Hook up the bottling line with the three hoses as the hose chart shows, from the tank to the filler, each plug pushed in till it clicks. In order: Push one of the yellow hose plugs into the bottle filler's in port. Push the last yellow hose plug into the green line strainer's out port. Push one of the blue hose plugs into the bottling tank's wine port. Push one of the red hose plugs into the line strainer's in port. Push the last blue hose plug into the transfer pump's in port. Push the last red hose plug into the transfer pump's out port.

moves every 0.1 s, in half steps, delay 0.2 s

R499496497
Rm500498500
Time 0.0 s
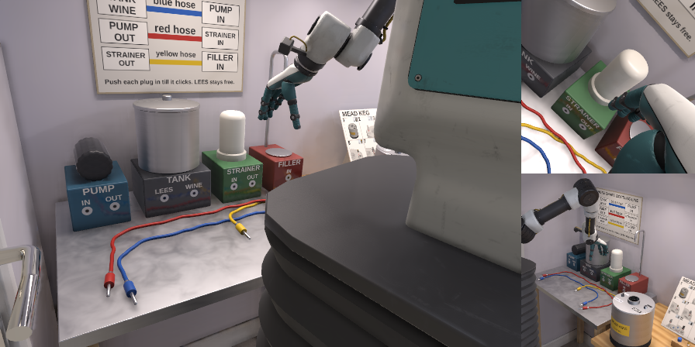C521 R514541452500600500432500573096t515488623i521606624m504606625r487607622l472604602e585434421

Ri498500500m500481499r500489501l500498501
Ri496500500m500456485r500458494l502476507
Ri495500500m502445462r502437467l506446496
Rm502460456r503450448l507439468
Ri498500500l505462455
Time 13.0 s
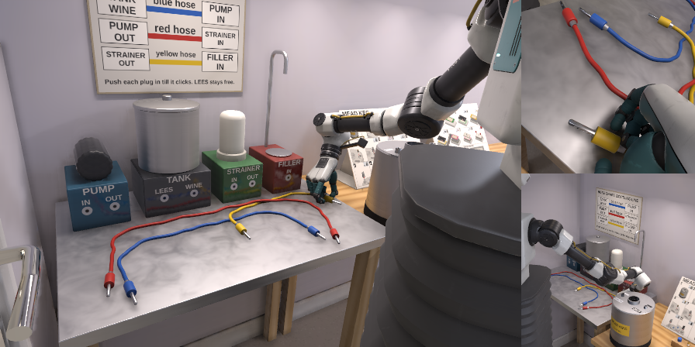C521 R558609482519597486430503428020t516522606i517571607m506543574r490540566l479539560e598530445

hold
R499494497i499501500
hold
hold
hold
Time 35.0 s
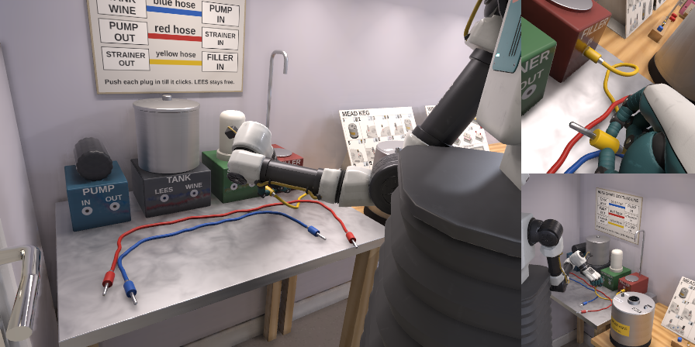C521 R513594456495598521581492558004t517533606i518559609m506545563r490543556l478542551e563552392

R494508508
hold
R501498498
hold
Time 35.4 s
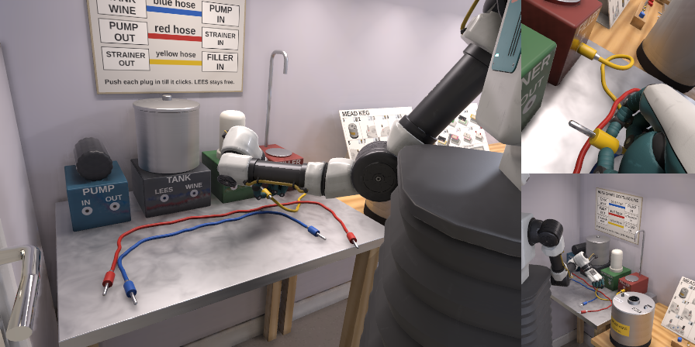C521 R512598459498598521586491550004t518533606i518559609m506545563r490543556l478542551e559550395

hold
hold
R497502505497506498500
R492506512492510497500
R485506521491514496500
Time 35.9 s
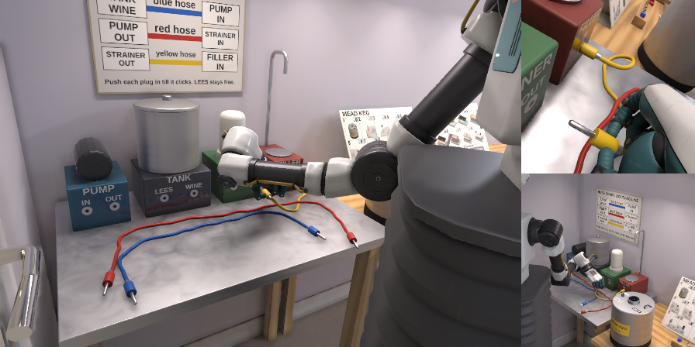C521 R511599460499598520587491549004t518533606i518559609m506545563r490543556l478542551e559550395

R485504526491514496500
R485500521493510495500
R491498513
R497496505
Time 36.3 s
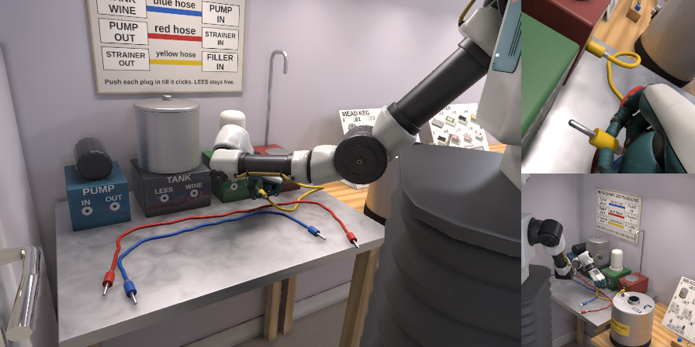C521 R509600464503599515590491543004t518533606i518559609m506545563r490543556l478542551e550543402

hold
hold
hold
hold
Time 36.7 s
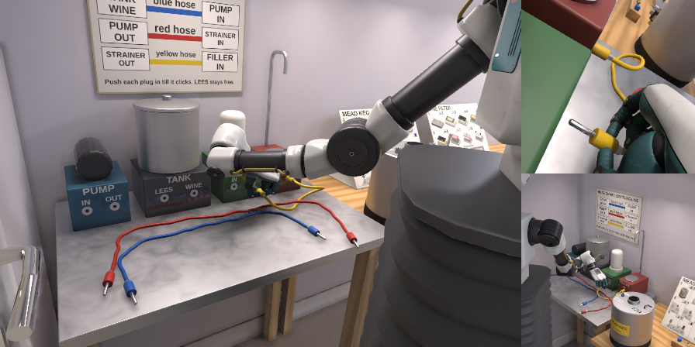C521 R508600465503599514590491542004t518533606i518559609m506545563r490543556l478542551e549542403

R500496500t502519489i505480486
R498496503
R495496507
R495496507
R494496508
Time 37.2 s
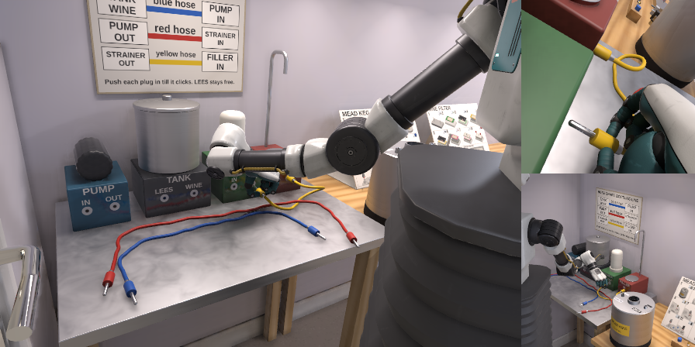C521 R507600466503599514590491542004t518533606i518559609m506545563r490543556l478542551e548541403

R494496508
R496494509
R497492508
R498490503
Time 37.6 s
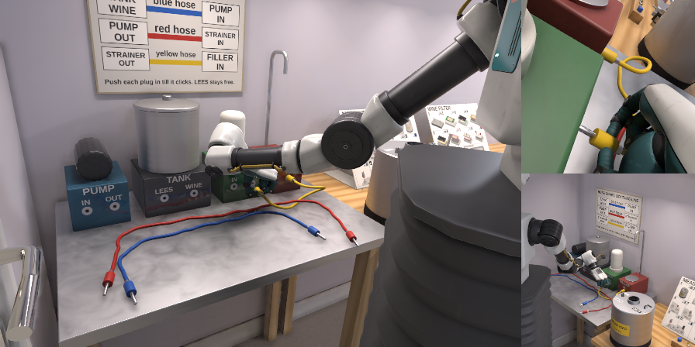C521 R506600468503599514590491542004t518533606i518559609m506545563r490543556l478542551e546538405

R500490500
R500490500
R500490500
R500488500
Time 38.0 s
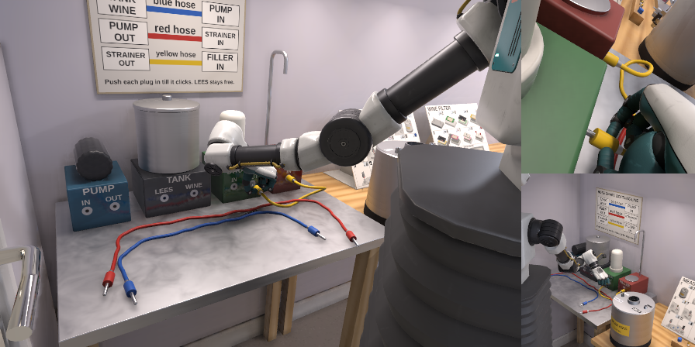C521 R506599469503599514590491542004t518533606i518559609m506545563r490543556l478542551e546538406

R499488502
R497490505
R495494507
R494494508
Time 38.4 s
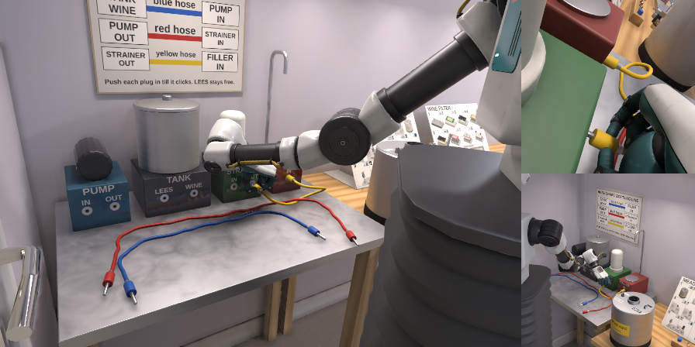C521 R505598470503599514590491542004t517533606i518559609m506545563r490543556l478542551e545537406

R494494508
R495494511
R495494511
hold
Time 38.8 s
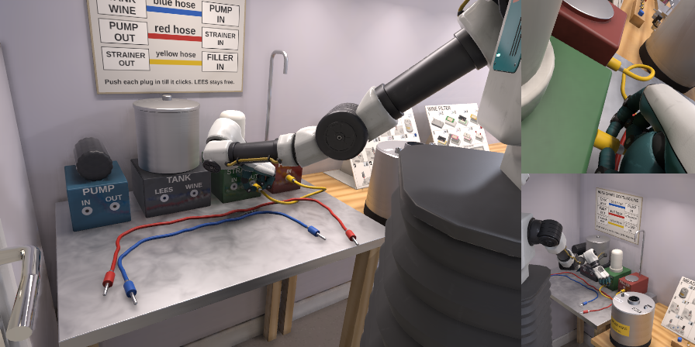C521 R505598471503599514590491542004t516533606i518559609m506545563r490543556l478542551e543535407

R498496503
hold
hold
hold
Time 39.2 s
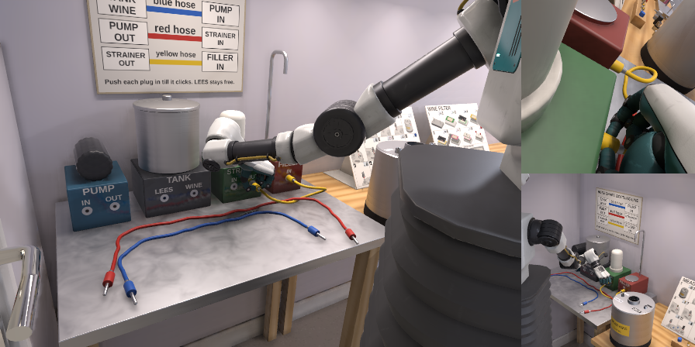C521 R504598472503599514590491542004t516533606i518559609m506545563r490543556l478542551e543534408

R497496505
R494496508
R493496510501500503500
R491496513
R490496515
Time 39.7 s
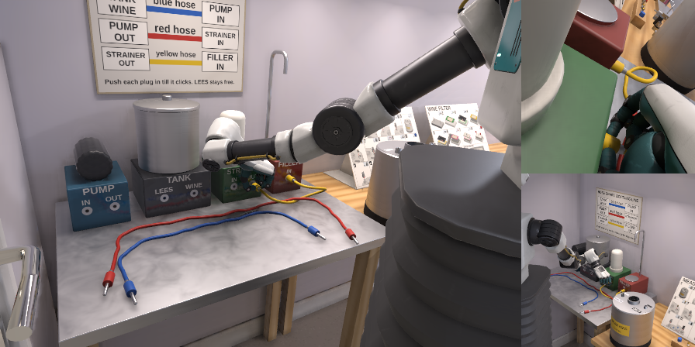C521 R504598472503599514590492542004t515534606i518559609m506545563r490543556l478542551e542533408

R488494518502500501500
R488496518
R486496520
R489496517
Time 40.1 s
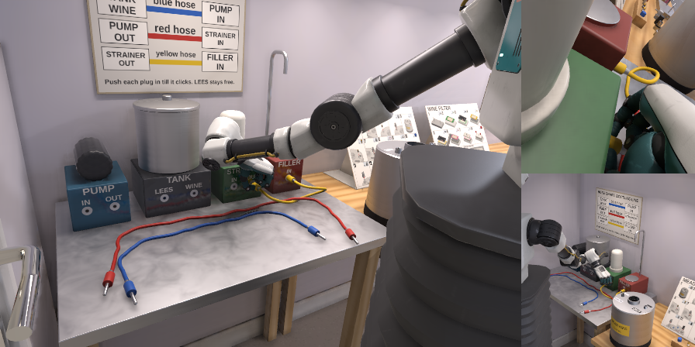C521 R503598474503599514590492542004t514534606i518559609m506545563r490543556l478542551e540530410

R489494517
R490494515502500501500
R489494517
R491494513
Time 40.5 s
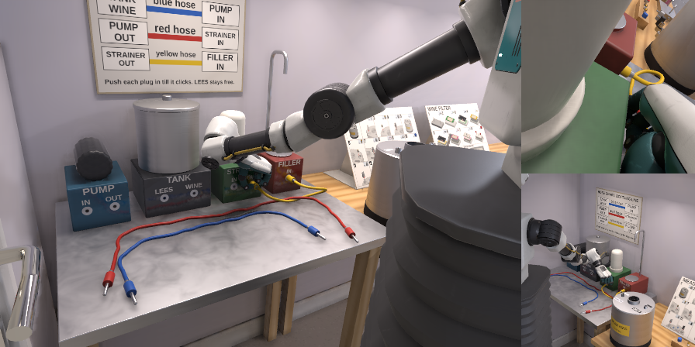C521 R502598475503599514590491542003t514534605i518560609m506545563r490543556l478542551e537526411

R494492508
R498492503
R501494498
R502494497502500501500
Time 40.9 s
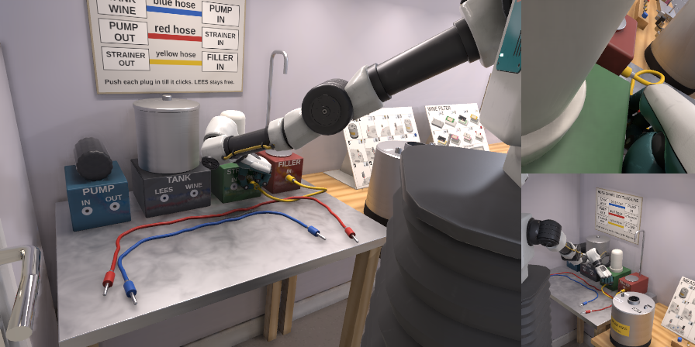C521 R502598475502599515591492542003t513534606i518559609m506545563r490543556l478542551e537527411

R501494496
R499494497
R498494503
hold
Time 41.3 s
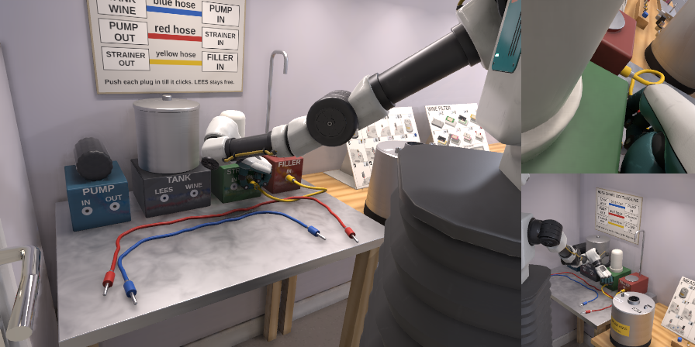C521 R502598475502599515591492542003t514534606i518559609m506545563r490543556l478542551e539530410

hold
R498494503
hold
hold
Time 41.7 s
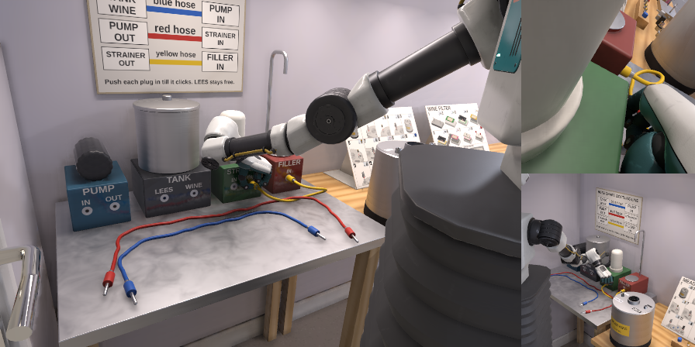C521 R502598475502599515591492542003t514534606i518559609m506545563r490543556l478542551e539529410

R501496498500500500500
hold
hold
hold
R501496498
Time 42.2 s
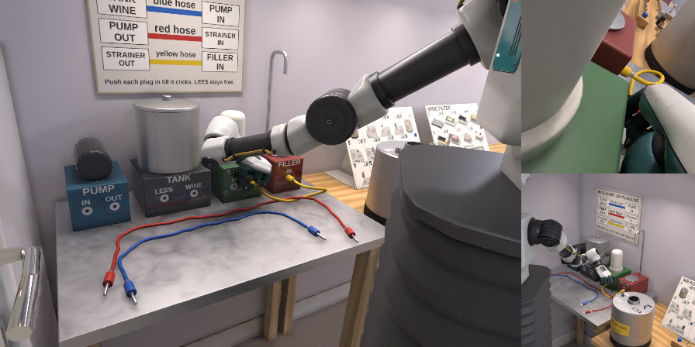C521 R502598475502599515591492542003t514534606i518559609m506545563r490543556l478542551e539529410

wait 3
Rt504515492i504483489
Rt502506497i502493496
Rt500499500i500501500
Rt500496501i500503500
Rt500494501i499504499
Rt500488501i498512498m500499504r500500503l500499501
Rt502489501i499510499m500500506r500497506l501498505
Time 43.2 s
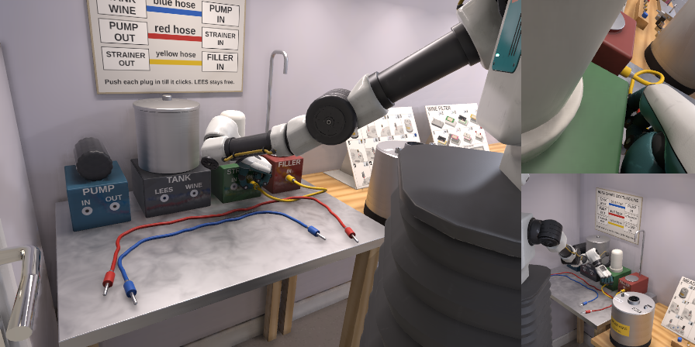C521 R502598475502599515591492542011t514529607i518564609m506545563r490543556l478542551e539529410

Rt502495500m500500506r500499504l500499504
Rt502500499i500501500m500500506r500498505l501499506
R502488494i500499500m500499505r500499505
R500478493502498501500r500498503l501499504
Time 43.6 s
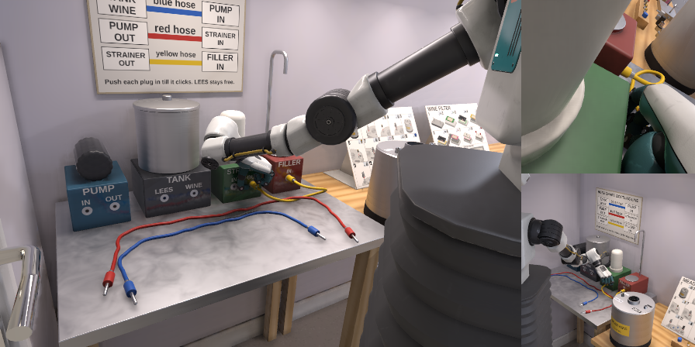C521 R502598475502599515591492542022t516522607i517572608m506544571r490541562l479540557e539529410

R501470484502496501500r500500502l500500502
R506468473502490501500m500500501r500500501l500500501
R508470464501476503500
R507472461501462503500
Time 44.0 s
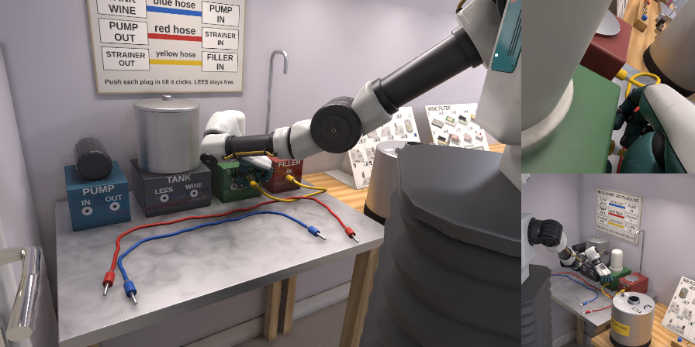C521 R502593472500599516588492546021t516522606i517571608m506544574r490540565l479539559e544535407

R507474461501448503500
R507478461502436504500
R510484461502428504500
R512488465502424504500
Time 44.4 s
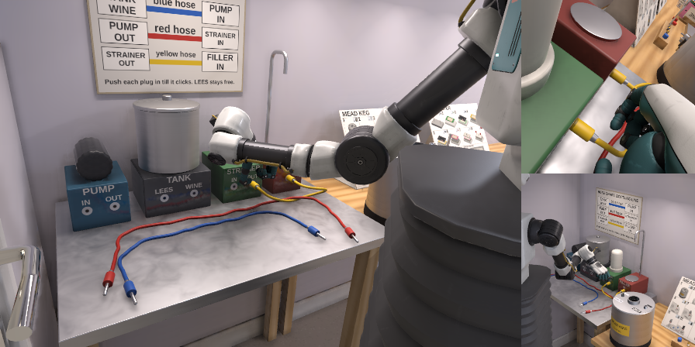C521 R503589465492599515566494575021t516522606i517571608m506544574r490540566l479539559e557548398

R512490465501424506500
R515490467501424506500
R516490465498424506500
R518492466498424506500
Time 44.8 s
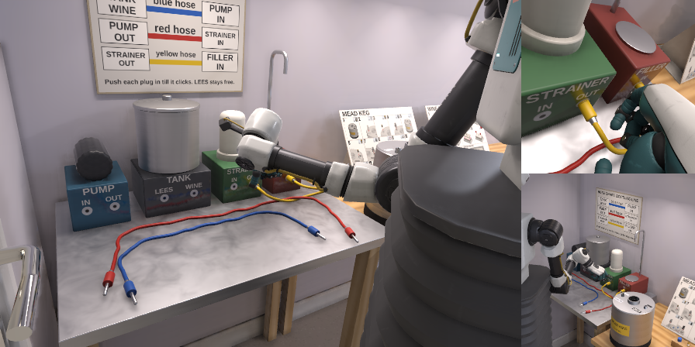C521 R505587458484598510526495596021t516522606i517571608m506544574r490540566l479539559e575557390

R519494465498424506500
R523498467498424503500
R523500467496424502500
R526504469495424504500
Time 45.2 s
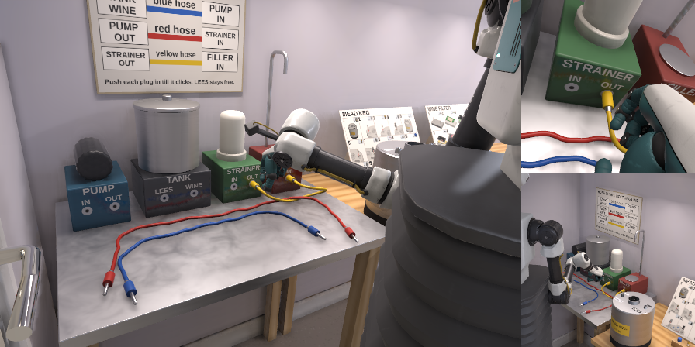C521 R509587451479598497468496595021t516522606i517571608m506544574r490540566l479539559e594560391

R526506472495424504500
R528508473494424501500
R530508474493424500500
R531508475493422500500
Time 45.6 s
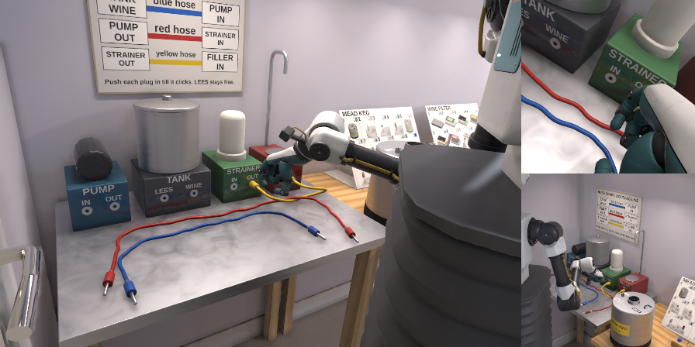C521 R514588445481597485430497572021t516522606i517571608m506544574r490540566l479539559e613555404

R531508480493424500500
R531508483494424498500
R533510486492424497500
R536512490493424495500
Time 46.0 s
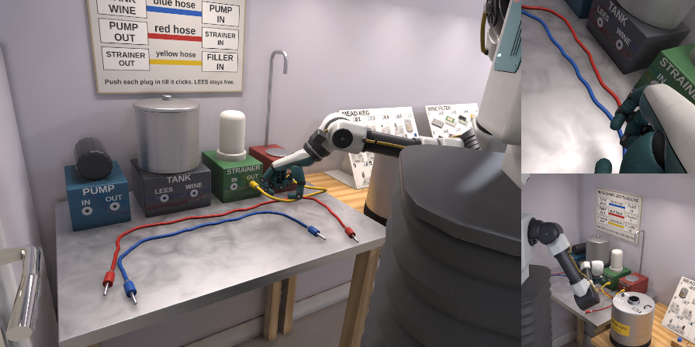C521 R520590440493596475404500527021t516522606i517571608m506544574r490540566l479539559e624543423

R537512491493424495500
R538512490496424495500
R538514490496430495500
R538516490496442495500
